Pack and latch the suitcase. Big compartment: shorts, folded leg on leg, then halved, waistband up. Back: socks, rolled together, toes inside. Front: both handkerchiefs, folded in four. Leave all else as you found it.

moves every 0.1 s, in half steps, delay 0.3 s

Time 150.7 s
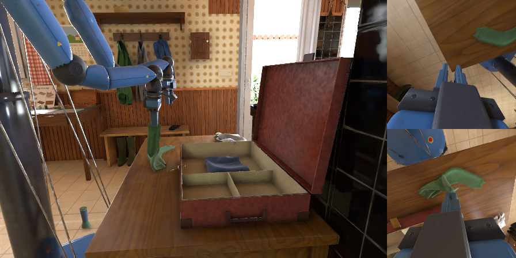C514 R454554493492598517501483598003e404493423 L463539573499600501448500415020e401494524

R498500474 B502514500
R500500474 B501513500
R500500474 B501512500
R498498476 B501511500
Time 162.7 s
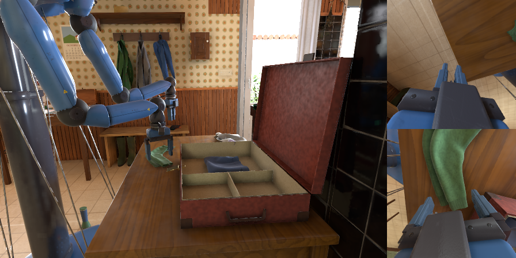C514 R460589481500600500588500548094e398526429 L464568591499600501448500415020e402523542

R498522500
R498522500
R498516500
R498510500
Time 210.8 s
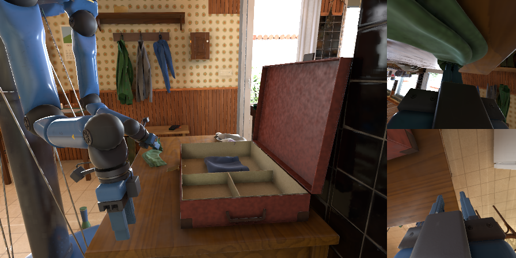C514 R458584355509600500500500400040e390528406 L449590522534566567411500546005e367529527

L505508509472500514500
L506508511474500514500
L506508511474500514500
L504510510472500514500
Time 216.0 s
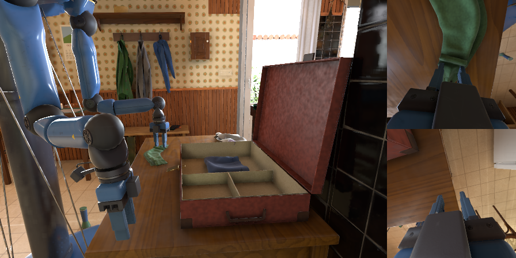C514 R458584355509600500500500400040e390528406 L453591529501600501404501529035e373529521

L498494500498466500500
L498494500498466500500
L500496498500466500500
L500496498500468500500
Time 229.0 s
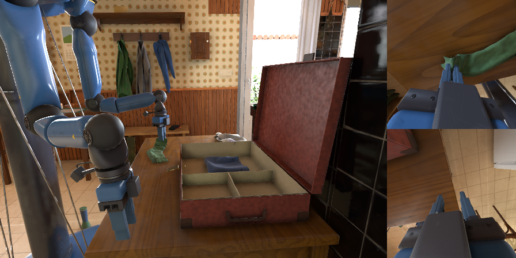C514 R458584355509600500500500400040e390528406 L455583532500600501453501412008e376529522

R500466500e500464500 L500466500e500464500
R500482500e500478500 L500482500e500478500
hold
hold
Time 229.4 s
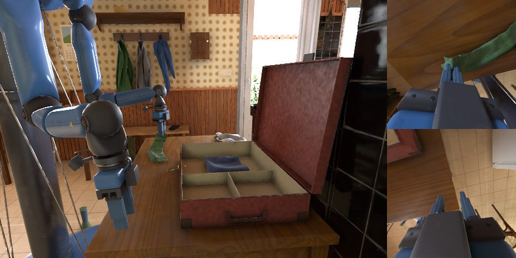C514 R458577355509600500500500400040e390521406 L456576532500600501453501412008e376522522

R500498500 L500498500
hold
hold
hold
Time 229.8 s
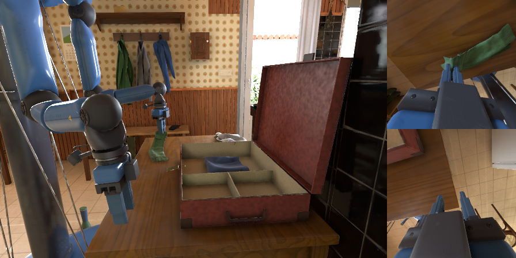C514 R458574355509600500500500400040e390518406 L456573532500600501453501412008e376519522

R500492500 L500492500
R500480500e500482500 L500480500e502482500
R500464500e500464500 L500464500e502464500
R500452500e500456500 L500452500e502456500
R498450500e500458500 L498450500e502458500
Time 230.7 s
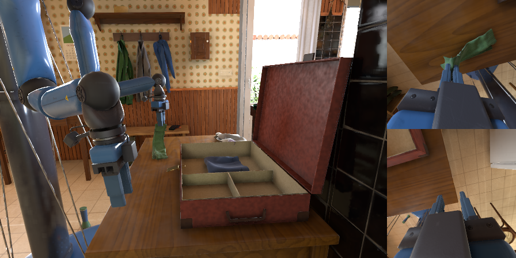C514 R458563355509600500500500400040e390510406 L455562532500600501453501412008e376511522

R500462500e500460500 L500462500e500460500
R500468500e500460500 L500468500e500460500
R500480500e500468500 L500482500e500468500
hold
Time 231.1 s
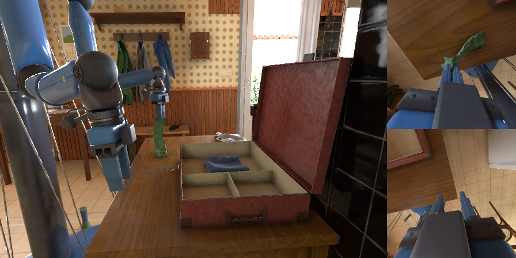C514 R458554355509600500500500400040e390501406 L456553532500600501453501412008e376502522

hold
L500498500
hold
hold
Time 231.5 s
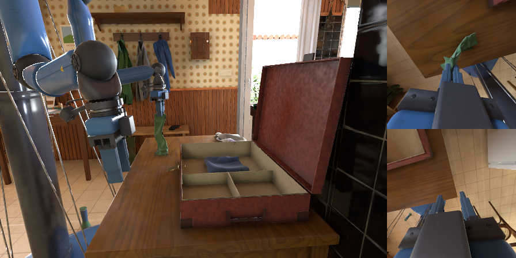C514 R458551355509600500500500400040e390494406 L455550532500600501453501412008e376495522

hold
L500496502500494500500
L501492504502488500500
L501490506502484500500
L501488506502480500500
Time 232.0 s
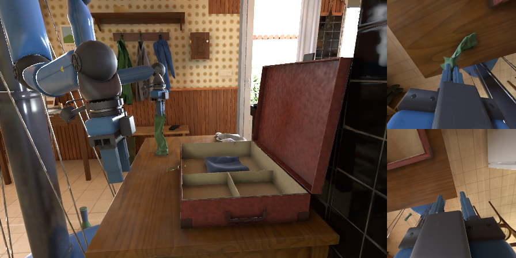C514 R458551355509600500500500400040e390495406 L456550532500600501453501412008e376496522

L501488508504478499500
L501488508504478499500
L501488506504478499500
L501486508504480499500
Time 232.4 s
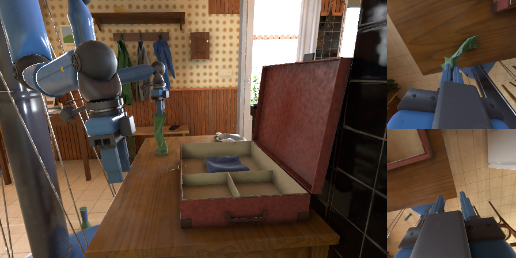C514 R458551355509600500500500400040e390495406 L456548533500600502464502407008e376496522

L501486508504480499500
L501488506504478499500
L501488506504478499500
L501488508502480500500
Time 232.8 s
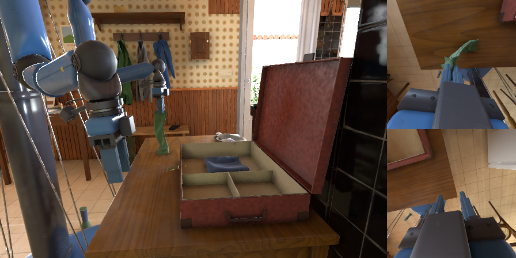C514 R458551355509600500500500400040e390495406 L456545534500600506480505402008e377496522

L501490506502484500500
L501494504502490500500
L500496502
L500498500500498500500
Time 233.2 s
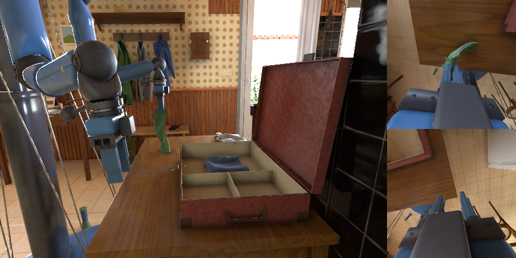C514 R458551355509600500500500400040e390495406 L456543536499600508496508400008e378496522

hold
hold
hold
L501492504502506500500
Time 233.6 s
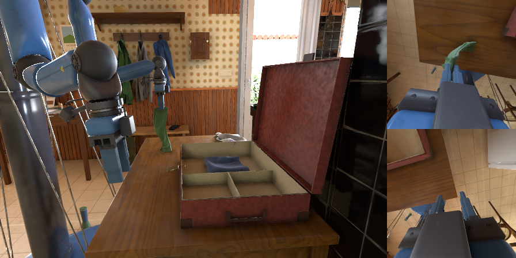C514 R458551355509600500500500400040e390495406 L457542536499600509501509400008e378496522

L502482510504510499500
L504474516506514499500
L507470519508518499500
L507470521508520499500
L507470519508520499500
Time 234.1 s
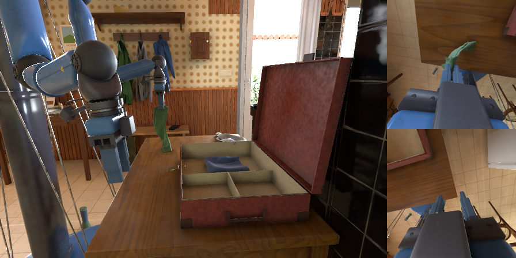C514 R458551355509600500500500400040e390495406 L457540537499599510497510401008e378496522

L507468519508520499500
L507468519508520499500
L506476515506516499500
L504484510504510499500
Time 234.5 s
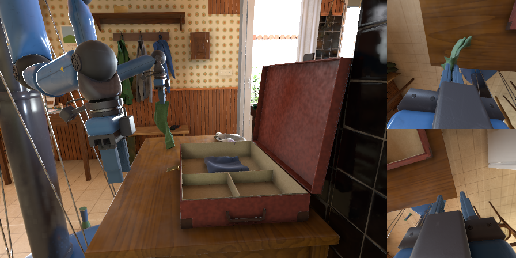C514 R458551355509600500500500400040e390495406 L458533542502599516483516403008e379496522

L503492504
L500496502502502500500
hold
hold
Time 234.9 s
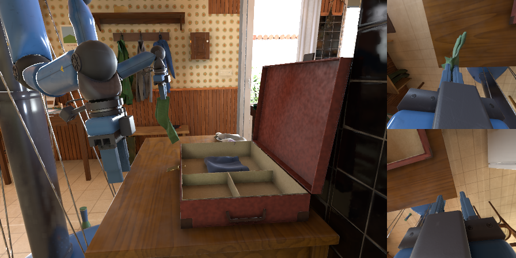C514 R458551355509600500500500400040e390495406 L459528545505598520472520406008e381496522

hold
hold
hold
hold
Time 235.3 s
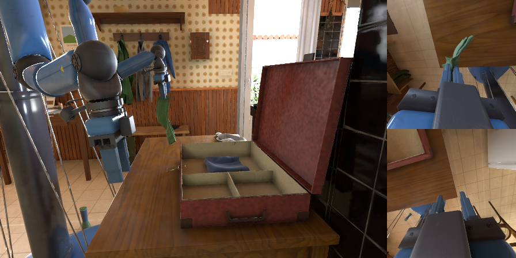C514 R458551355509600500500500400040e390495406 L459528545505598520471521407008e381496522

hold
L500500500
hold
hold
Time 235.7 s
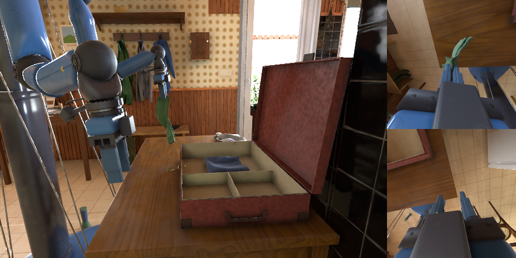C514 R458551355509600500500500400040e390495406 L459528545505598520471521407008e381496522

hold
hold
hold
hold
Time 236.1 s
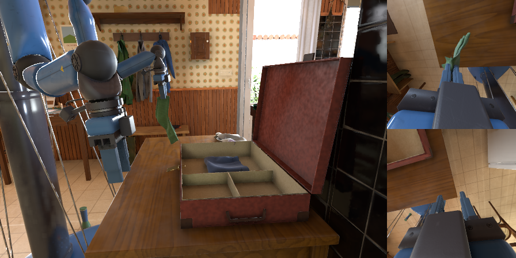C514 R458551355509600500500500400040e390495406 L459528545505598520471521407008e381496522

hold
hold
hold
hold
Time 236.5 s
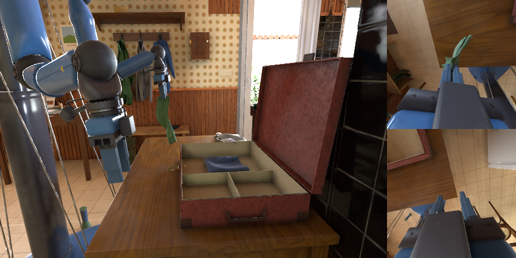C514 R458551355509600500500500400040e390495406 L459528545505598520471521407008e381496522

hold
hold
hold
hold
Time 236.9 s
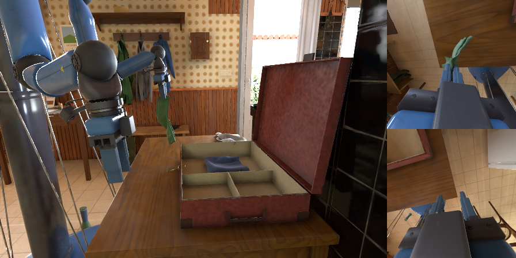C514 R458551355509600500500500400040e390495406 L459528545505598520471521407008e381496522

hold
hold
hold
hold
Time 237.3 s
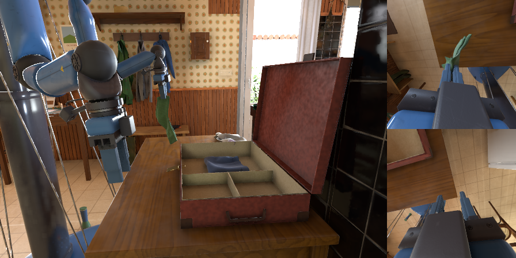C514 R458551355509600500500500400040e390495406 L459528545505598520471521407008e381496522

L493506505498500500500
L486512514
L481516521496500501500
L477518522496500501500
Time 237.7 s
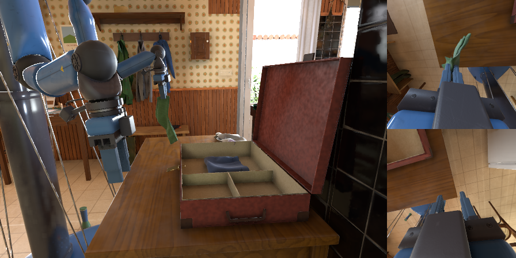C514 R458551355509600500500500400040e390495406 L459528545505598520471521407008e381496522

L479518509496500503500
L483512493
L486506474498500500500
L486504462
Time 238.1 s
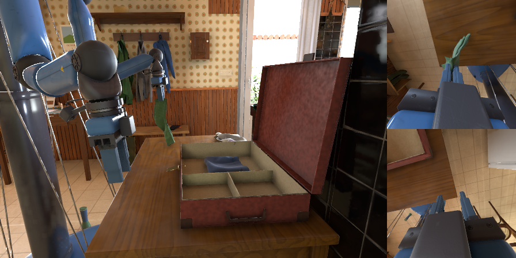C514 R458550355509600500500500400040e390495406 L455532549505598517471518406008e377496522

L487502457498500500500
L490502459
L490504459498500500500
L490504459496500501500
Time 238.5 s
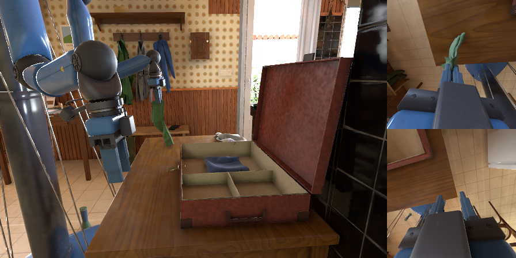C514 R458551355509600500500500400040e390495406 L452533543504599516471517406008e373496521

L488502459
L488504459
L490512461498498500500
L493520465498496500500
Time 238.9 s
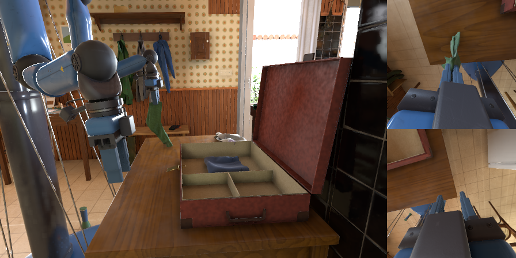C514 R458550355509600500500500400040e390495406 L450534534504599514471515405008e370496521

L493522465500496500500
L493522465500494500500
L491524467500494500500
L491524469500494500500
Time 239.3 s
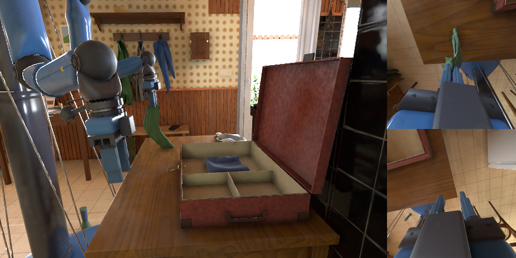C514 R458551355509600500500500400040e390495406 L448537525503599514473514405008e367495522

L495526470500492500500
L498530472502490500500
L498530472502488500500
L498528474502488500500
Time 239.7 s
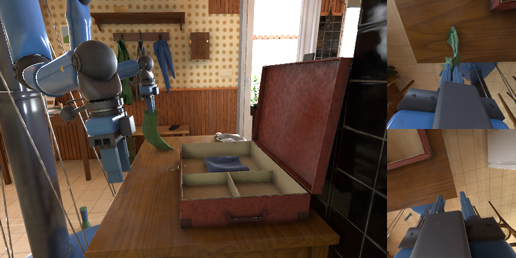C514 R458550355509600500500500400040e390495406 L446543518502599515477515404008e366495523

L499524480502492500500
L498516486502494498500
L497508492
hold
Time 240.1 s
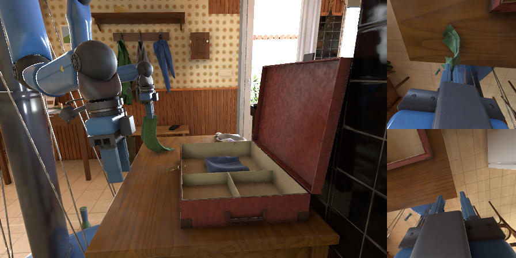C514 R458551355509600500500500400040e390495406 L446549512501598517486517403008e367495523

hold
hold
hold
hold
hold
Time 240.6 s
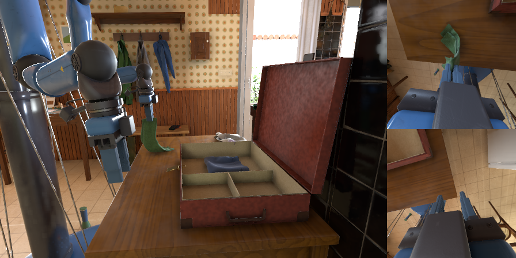C514 R458550355509600500500500400040e390495406 L445551511502598518488518402008e367495524

L501506492500498500500
L500514484500494500500
L499522478502492500500
L500528474502490502500
L499530470502490502500
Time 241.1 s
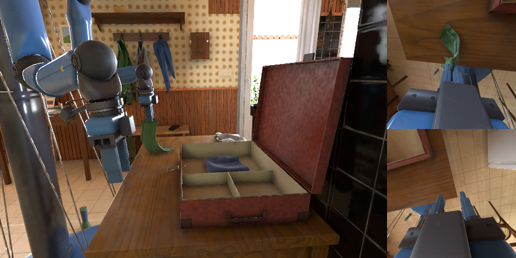C514 R458550355509600500500500400040e390495406 L446552510502598518489518402008e368495524

L499530470502490500500
L498530472502490500500
L498528472502490500500
L500526472502492500500
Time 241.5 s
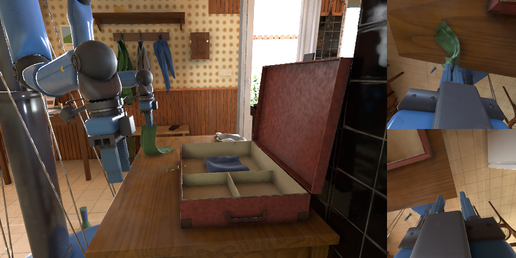C514 R458551355509600500500500400040e390495406 L445558504499598520496520402008e371496523

L504526471502492500500
L504526471502492500500
L503526469502492500500
L505526469502492500500
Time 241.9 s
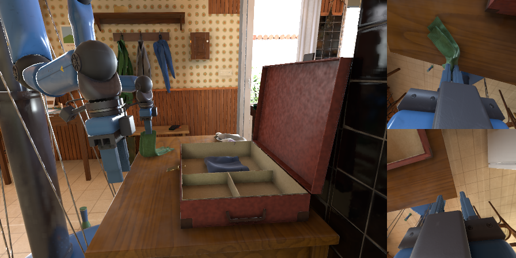C514 R458550355509600500500500400040e390495406 L446565497498598522503522402008e375496521

L504526471502492500500
L506524471500494500500
L507524469500494500500
L507524467502494502500
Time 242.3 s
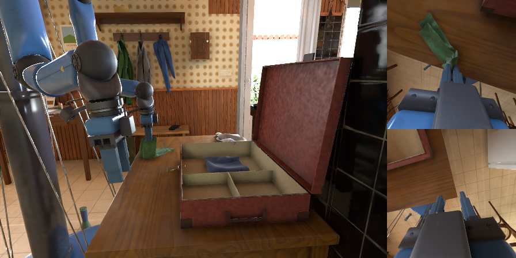C514 R458551355509600500500500400040e390495406 L447571491497597524509524403008e381495518

L507522467502494502500
L509522466502494500500
L507520467502494500500
L506516475502494500500
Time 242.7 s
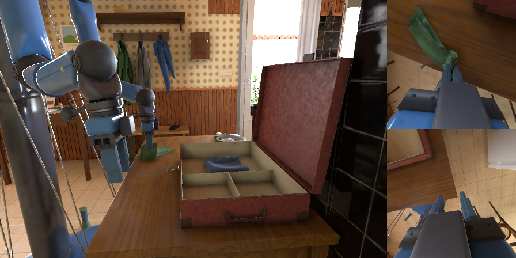C514 R458550355509600500500500400040e390495406 L448576484495597525513526404008e387494513

L503510483
L501504492500498500500
hold
hold
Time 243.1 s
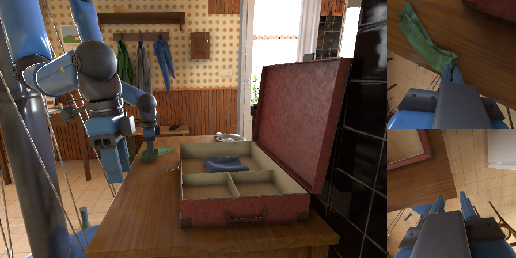C514 R458551355509600500500500400040e390495406 L450581478494596527518528406008e394492507

hold
hold
L500500500
hold
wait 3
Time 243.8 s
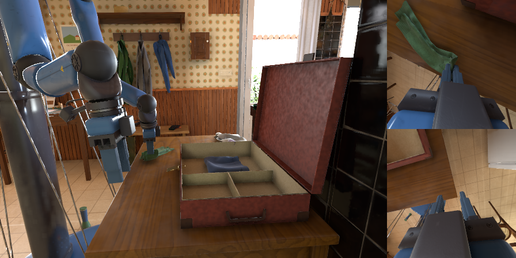C514 R458551355509600500500500400040e390495406 L450581477494596527518527406008e395492506

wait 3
R500504500
R500510500e500510500 L500498500e496512503
R500518500e500520500 Le493524505
R500524500e500528500 Le491532507
R500528500e500530500 Le491534507
R500532500e500534500 Le491538507
R500536500e500538500 Le491542507
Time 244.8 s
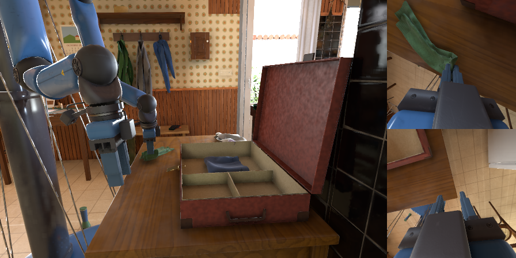C514 R458553355509600500500500400040e390497406 L450581477494596527518527406008e394494506

R498538500e500540500 Le491544507
R498538500e500540500 Le493542505
R500538500e500540500 Le495540505
R500536500e500538500 Le496538503
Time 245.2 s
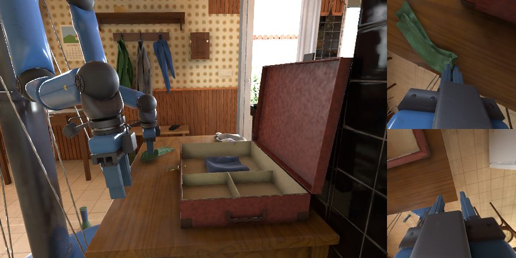C514 R458560355509600500500500400040e390504406 L450581477494596527518527406008e392503508

R500532500e500534500 Le496534503
R500526500e500528500 L500500500e498528500
R500522500e500522500 Le500522500
R500516500e500516500 L500502500
